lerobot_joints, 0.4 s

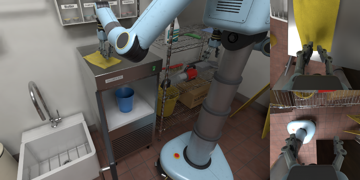R joints -14 3 117 3 -103 1, 280 -251 346, 0 0 -100, 0 -100 0, 104. L joints 13 38 98 38 -109 19, 423 448 469, 1 2 -100, 24 -97 -1, 14. Torso joints 595. Camera -338 681 788, 72 -38 -58, -48 -88 -2
{"right_j1.pos": -14.0, "right_j2.pos": 2.7, "right_j3.pos": 117.4, "right_j4.pos": 2.6, "right_j5.pos": -103.3, "right_j6.pos": 1.3, "right_grip.pos": 100, "left_j1.pos": 13.5, "left_j2.pos": 37.9, "left_j3.pos": 97.8, "left_j4.pos": 38.1, "left_j5.pos": -108.6, "left_j6.pos": 18.7, "left_grip.pos": 14, "t1.pos": 595.0}

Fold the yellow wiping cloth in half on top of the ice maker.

{"right_j1.pos": -14.1, "right_j2.pos": 2.6, "right_j3.pos": 117.5, "right_j4.pos": 2.6, "right_j5.pos": -103.3, "right_j6.pos": 1.2, "right_grip.pos": 100, "left_j1.pos": 9.3, "left_j2.pos": 39.4, "left_j3.pos": 101.4, "left_j4.pos": 40.4, "left_j5.pos": -108.1, "left_j6.pos": 21.5, "left_grip.pos": 14, "t1.pos": 595.0}
